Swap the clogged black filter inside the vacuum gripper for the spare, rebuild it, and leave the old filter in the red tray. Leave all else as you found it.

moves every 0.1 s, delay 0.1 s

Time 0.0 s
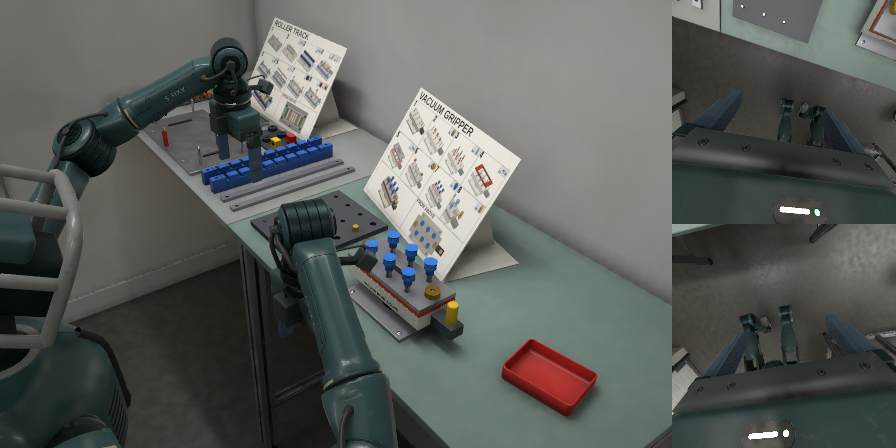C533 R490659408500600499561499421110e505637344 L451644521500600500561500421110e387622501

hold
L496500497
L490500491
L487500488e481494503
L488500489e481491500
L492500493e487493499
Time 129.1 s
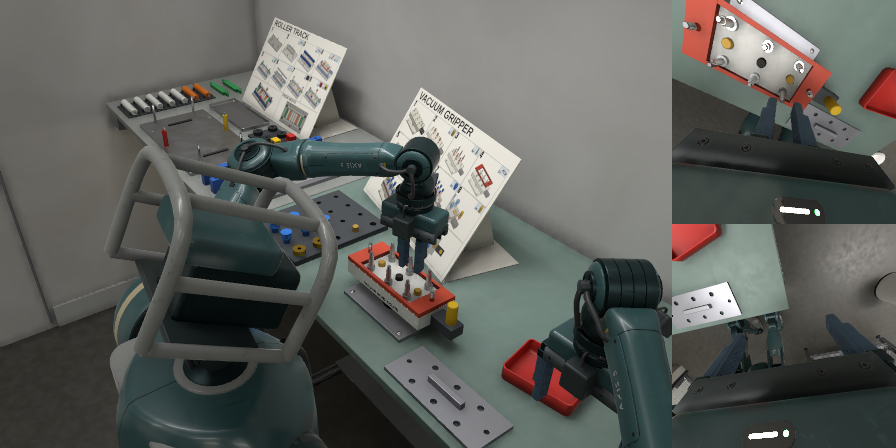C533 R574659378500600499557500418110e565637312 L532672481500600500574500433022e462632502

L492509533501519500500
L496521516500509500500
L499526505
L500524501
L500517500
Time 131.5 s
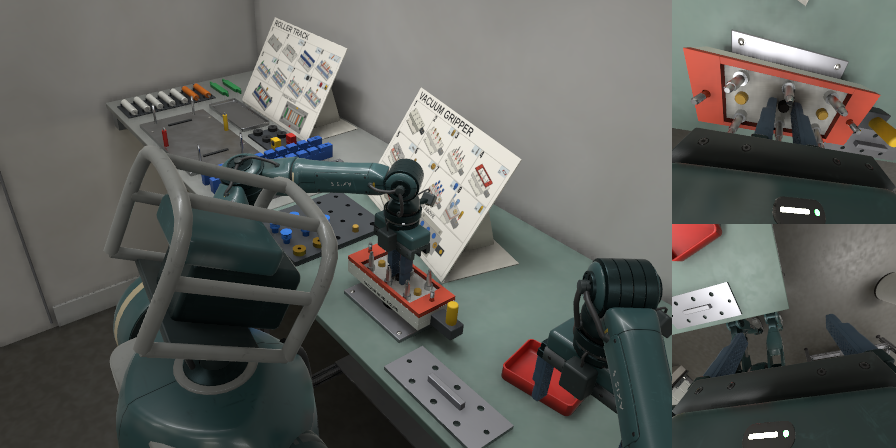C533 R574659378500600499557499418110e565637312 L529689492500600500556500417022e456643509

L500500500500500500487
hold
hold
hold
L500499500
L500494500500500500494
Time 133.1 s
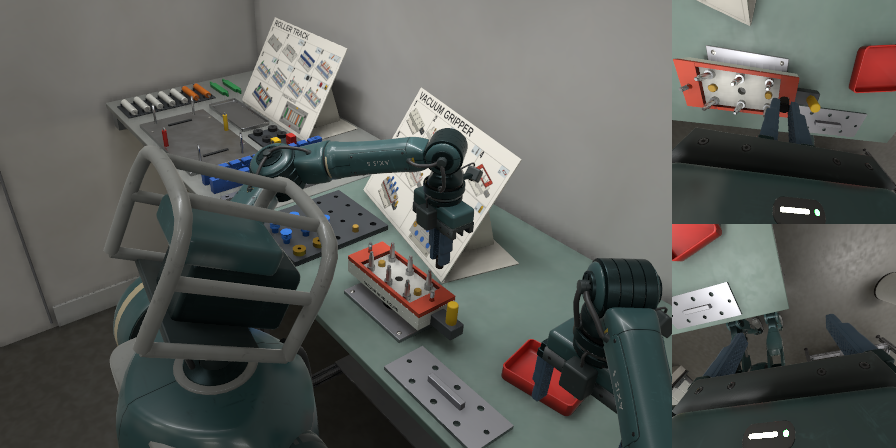C533 R574659378500600499557499418110e565637312 L547669477504600501549499413013e473632496

L540505466501507495500e531499472
L540505466501507496500e530499468
L540505466501507496500
L540507467501507495500
L539509467501507495500
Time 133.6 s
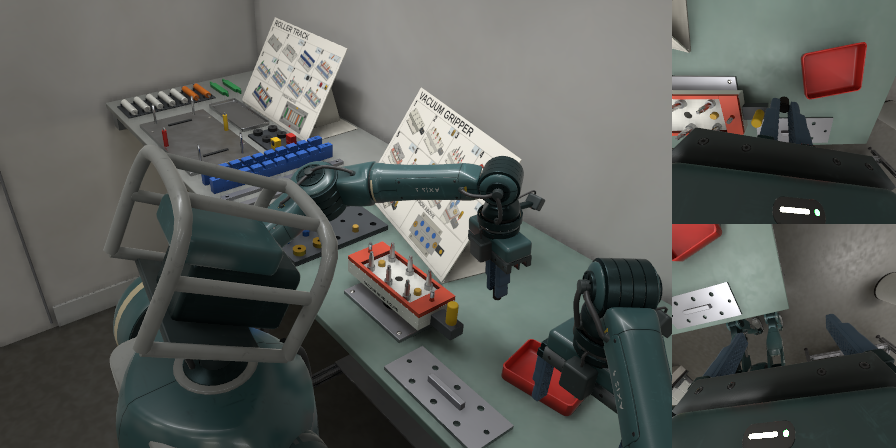C533 R574659378500600499557499418110e565637312 L569671458511599502536498407013e491632479

L537513469501507495500
L533519473501507495500
L524523481501506496500
L516525488500504497500
L508521495
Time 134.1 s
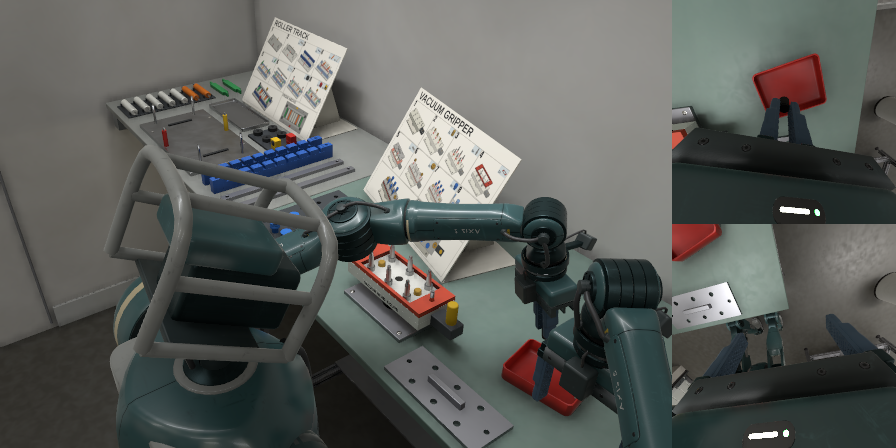C533 R574659378500600499557499418110e565637312 L586681443519598501524497403013e503639461

L503516499
L501510500
L500503500
hold
hold
hold
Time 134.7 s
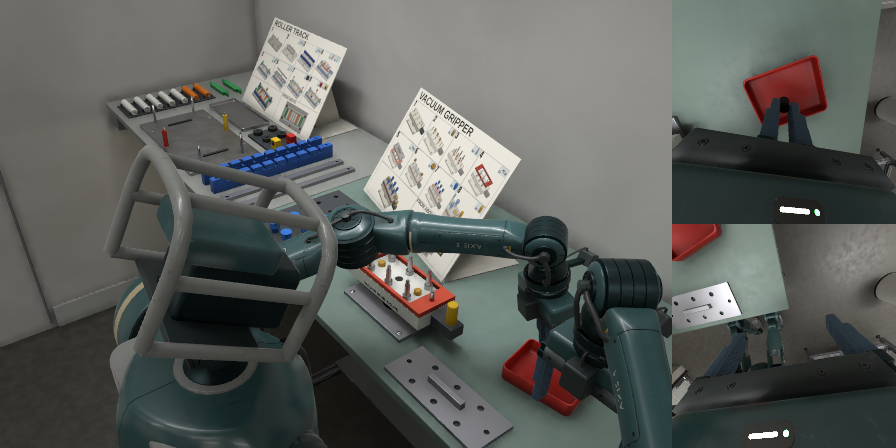C533 R574659378500600499557499418110e565637312 L587687442520598501524496403013e504643461

L498512498500501500500
L496523496500502500500
L496526496
L498521497
L499516499
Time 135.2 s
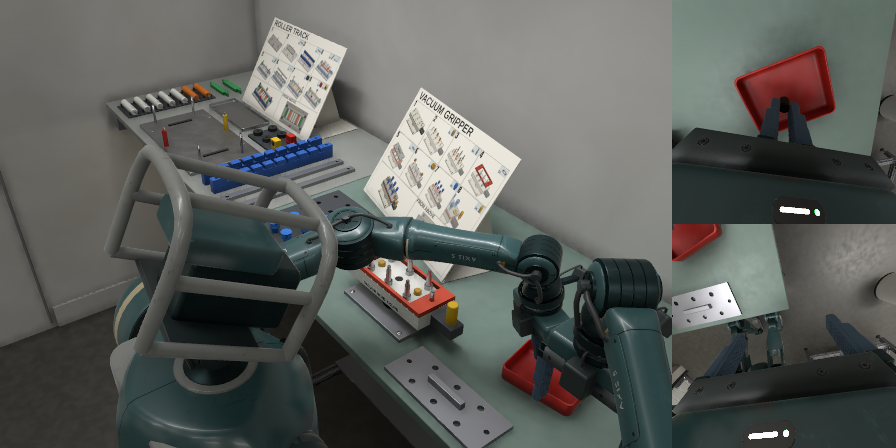C533 R574659378500600499557499418110e565637312 L586696441520598501522496403013e504646464

L499511500
L499508500
L500506500
hold
L500501500
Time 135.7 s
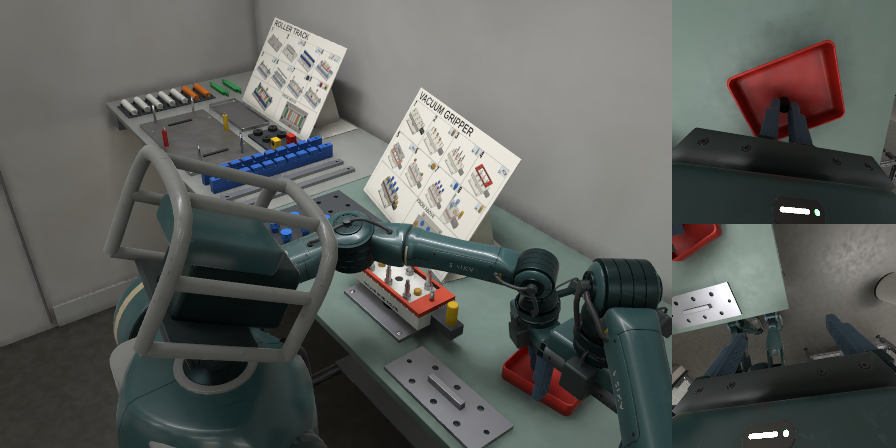C533 R574659378500600499557499418110e565637312 L586701441520598501522496403013e504649466

hold
hold
L500500500500500500514
L500500500500500500513
hold
hold
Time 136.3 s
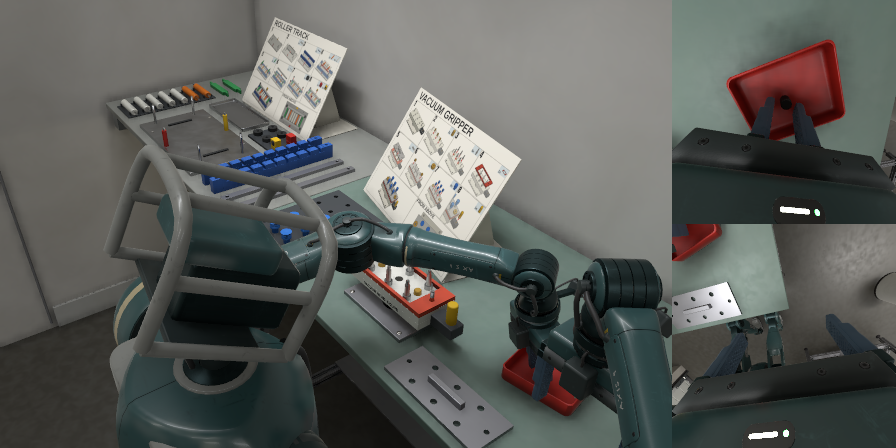C533 R574659378500600499557499418110e565637312 L586701441520598501522496403026e504649466

L500494500
L500484500
L499471501500499500500
L496458505500498501500
L492452511500495501500
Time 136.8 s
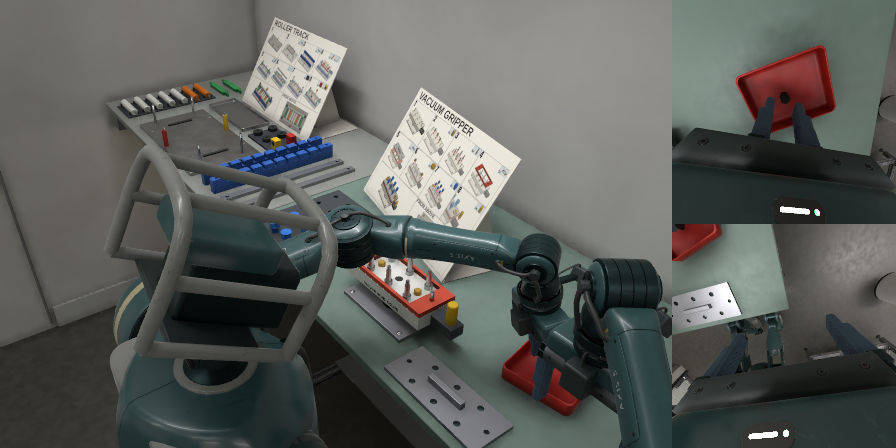C533 R574659378500600499557499418110e565637312 L585692442520598501523496403026e504646465

L487453518500491501500
L482460528500488502500
L476471537500487502500
L472483542499487502500
L471493544499488502500
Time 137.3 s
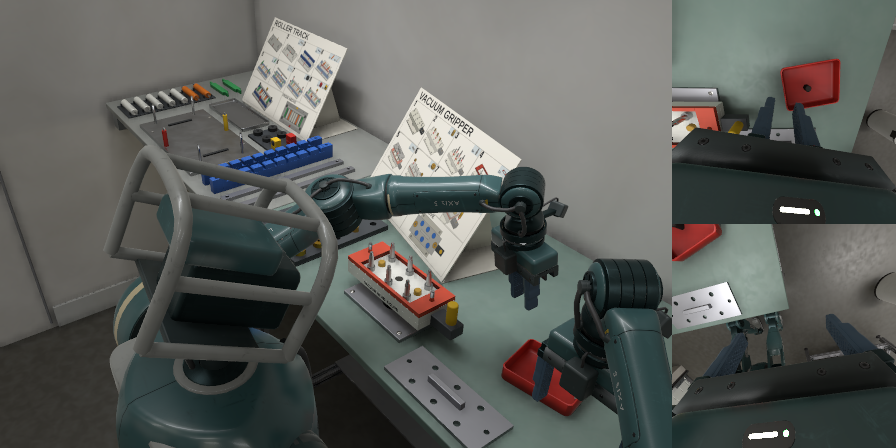C533 R574659378500600499557500418110e565637312 L576671456517598504541497409026e497634471

L470499545499488503500e473495533
L470501545499488503500
L469500546499488502500
L469500546499488502500
L470500546499487502500
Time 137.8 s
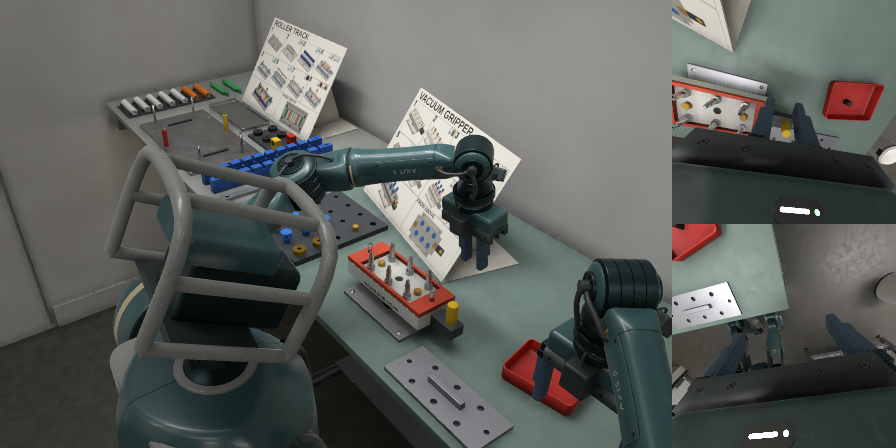C533 R574659378500600499557500418110e565637312 L559670481512599506561497421026e482632489

L470500545499487502500
L470500545499488502500
L469500546499488502500
L470500545499488502500
L470500545499487502500
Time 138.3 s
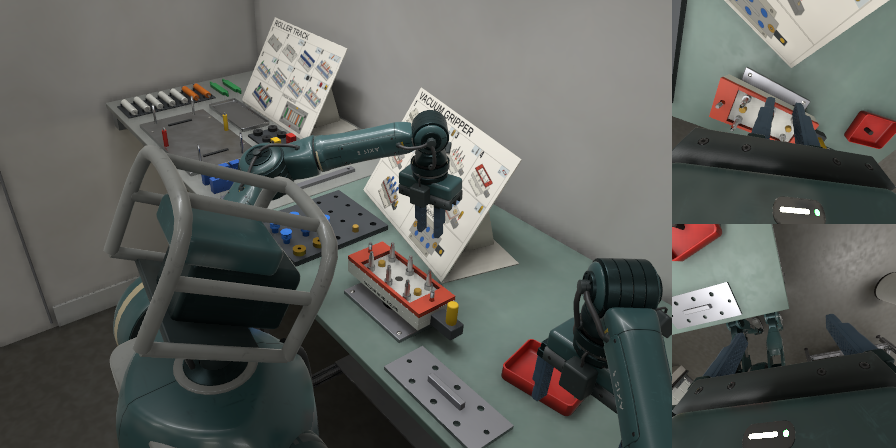C533 R574659378500600499557500418110e565637312 L542670506507600506578498438026e467634501

L470499545499487502500e478500509
L469499546499487502500
L470500545499488501500
L470501545499488501500
L471504544499488501500
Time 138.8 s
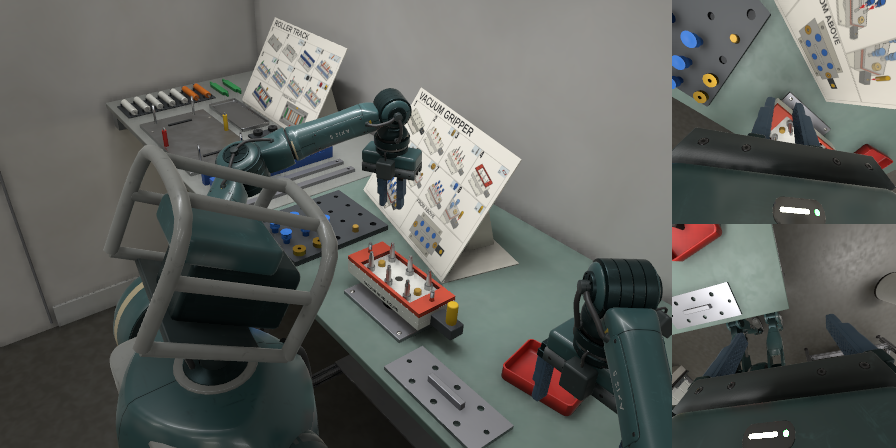C533 R574659378500600499557500418110e565637312 L525670531504600504591499459026e455636506

L471509544498488501500
L473520540498487501500
L479531532499487501500
L485538523499488501500
L491538514499489501500
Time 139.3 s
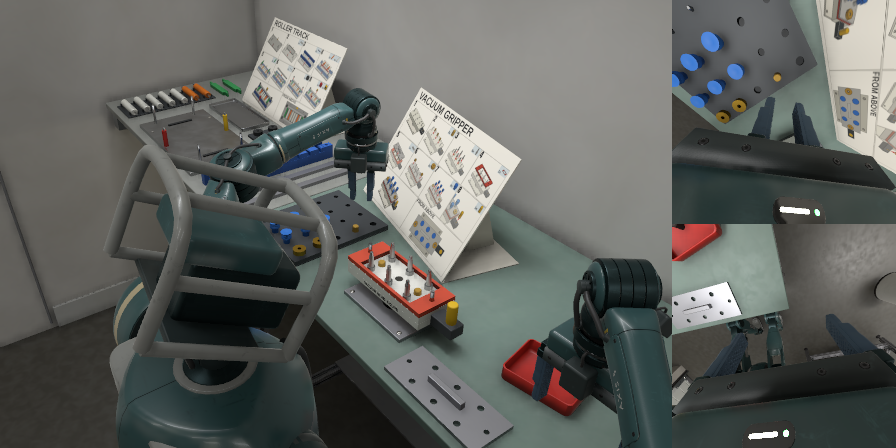C533 R574659378500600499557500418110e565637312 L511680552501600501598499482026e450641509

L495534507499491501500
L498528503499495500500
L499520501500498500500
L500512500
L501506500
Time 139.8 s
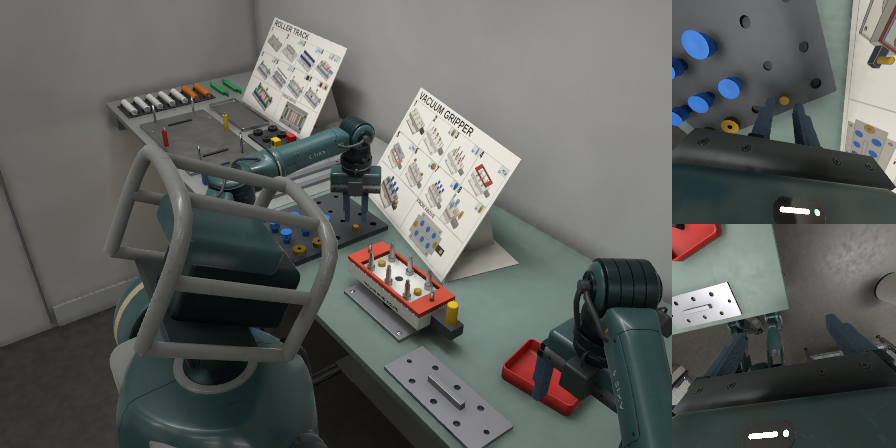C533 R574659378500600499557499418110e565637312 L509696555500600500600500493026e448648512

hold
hold
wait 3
L500504499
L499508499
L499510500
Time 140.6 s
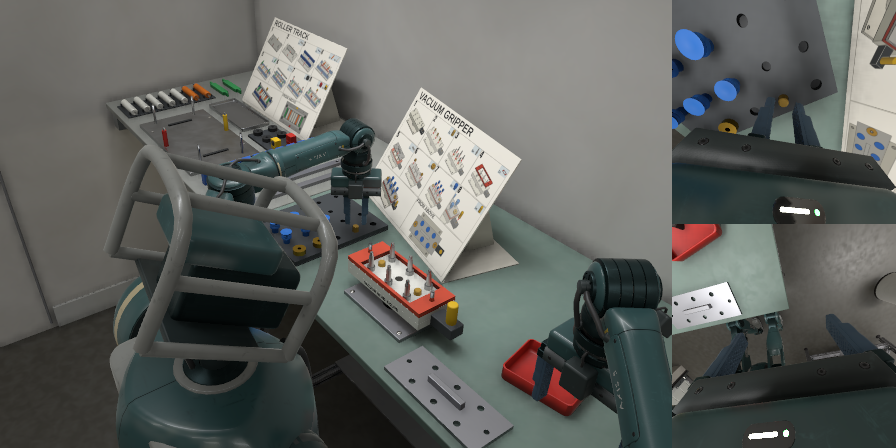C533 R574659378500600499557499418110e565637312 L509697554500600500600500493026e448649512

L500508500
L500505500
hold
hold
hold
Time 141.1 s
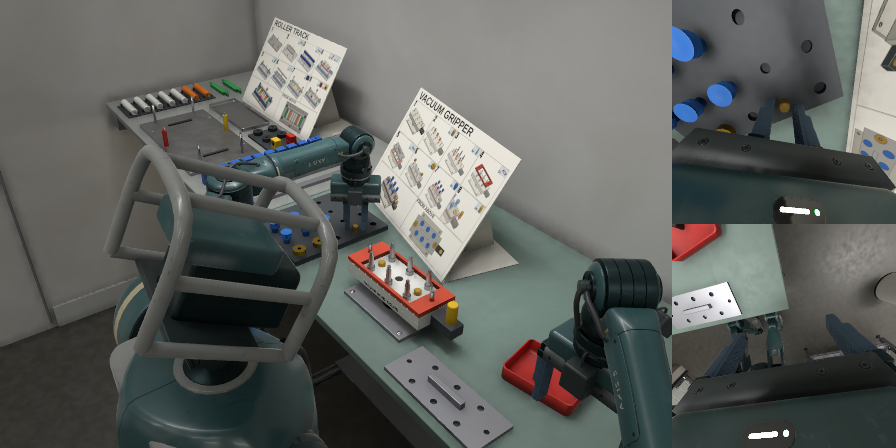C533 R574659378500600499557499418110e565637312 L509701554500600500600500493026e447651512

L500500500500500500482
hold
hold
hold
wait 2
L500496500500500500494
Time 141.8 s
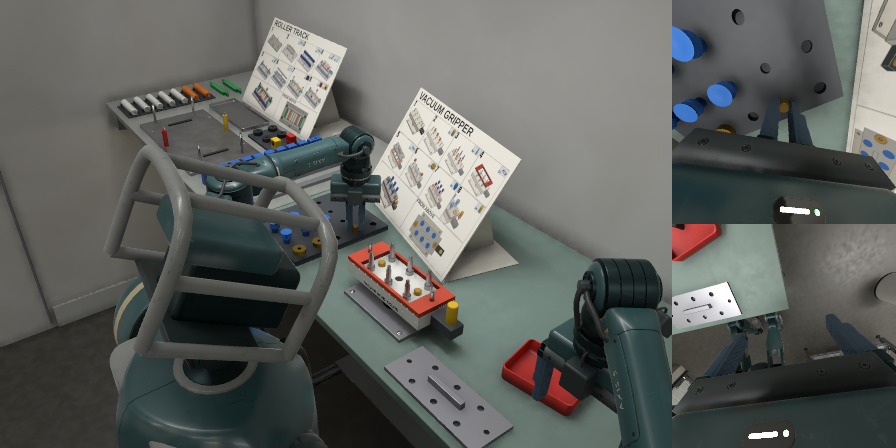C533 R574659378500600499557499418110e565637312 L509701554500600500600500493013e447651512

L500489500
L501478499
L501465497e504481495
L502458492500504500500e504479494
L505455483500510500500
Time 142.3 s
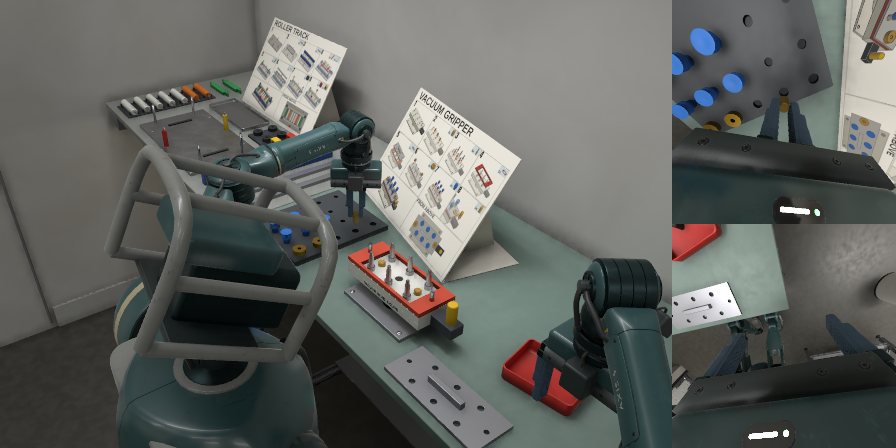C533 R574659378500600499557499418110e565637312 L509689553500600500600500492013e448646511

L509461473500515500500
L512468462500519501500
L514479455500521501500
L515488452499521500500
L515493450499520500500
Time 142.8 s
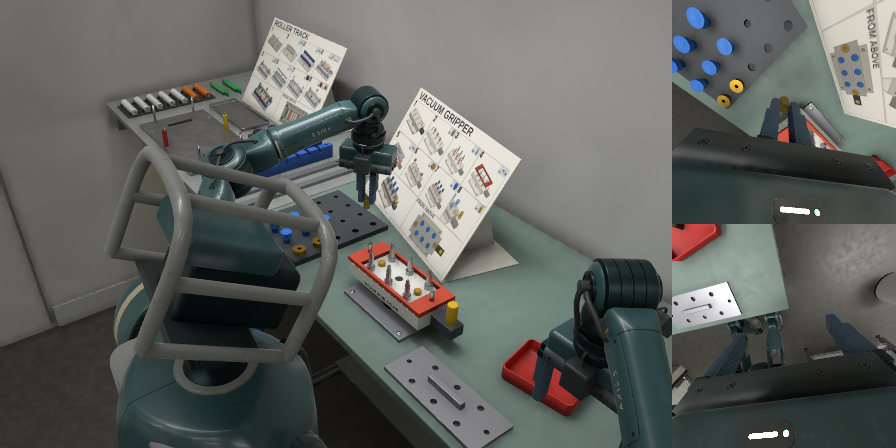C533 R574659378500600499557499418110e565637312 L515672535500600501592501460013e448638509

L515494450499520500500
L516495450499520500500e508493496
L516496450499521500500e511491494
L516500451500520500500
L516506452500518500500
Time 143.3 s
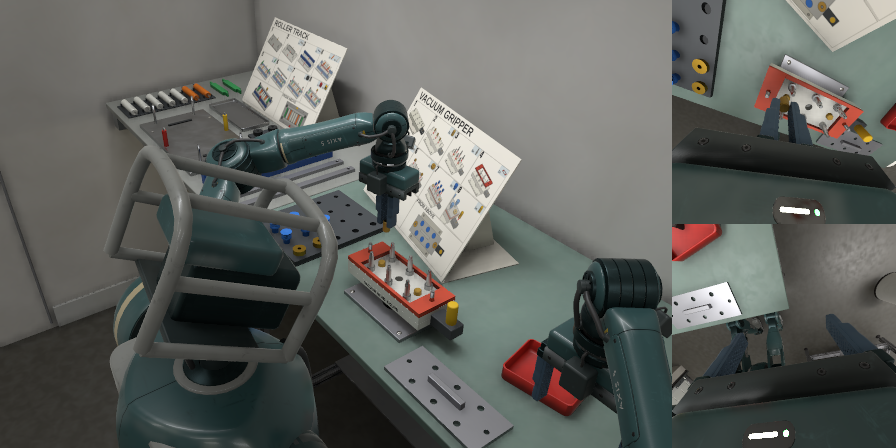C533 R574659378500600499557499418110e565637312 L524669507500600500569500428013e451635507

L512515461499513500500
L507525476499507500500
L504528490
L502526497
L500519499500500500500
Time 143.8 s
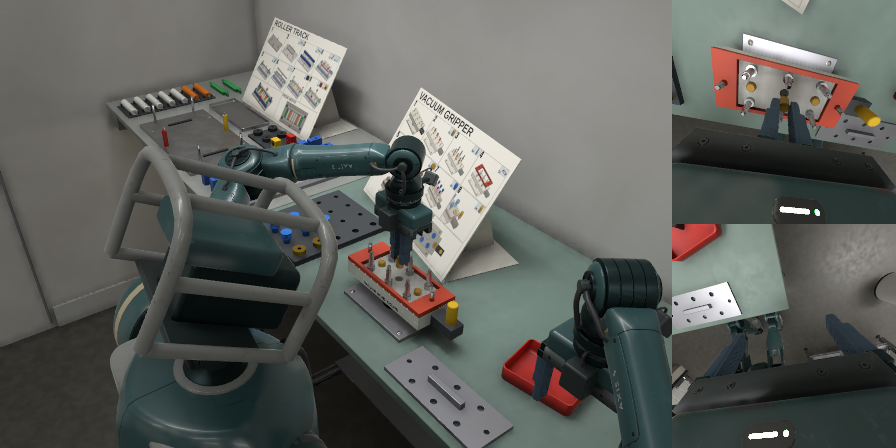C533 R574659378500600499557499418110e565637312 L529680493500600500557500418013e456638507

L499512501
L500506501
L500502500
hold
hold
hold
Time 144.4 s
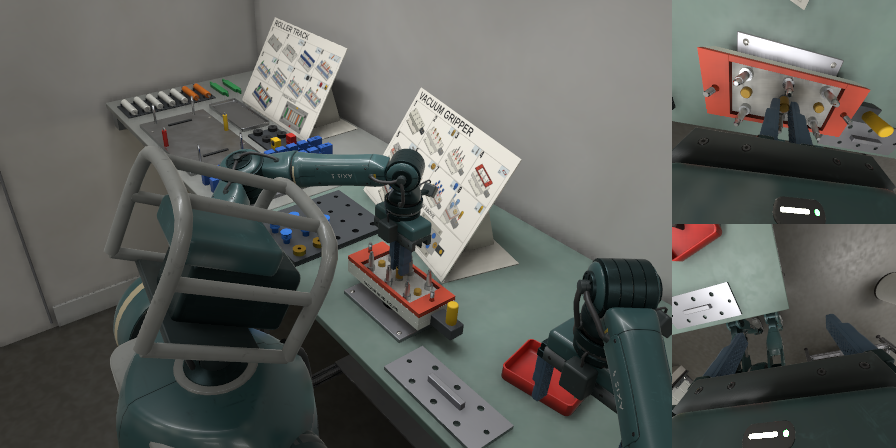C533 R574659378500600499557499418110e565637312 L529684492500600500557500418013e456640508

hold
L500502500
L500504500
L500505500
L500504500
L500503500
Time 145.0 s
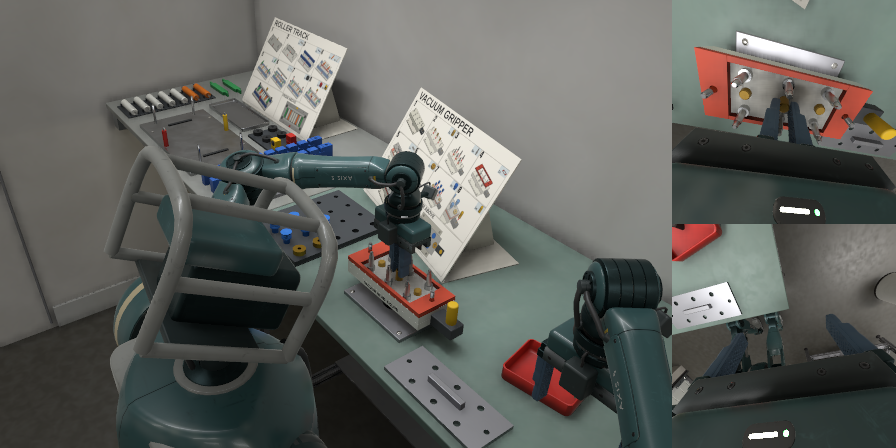C533 R574659378500600499557499418110e565637312 L529686492500600500557500418013e456641508

hold
hold
hold
L500503500
L500506500
L500506500
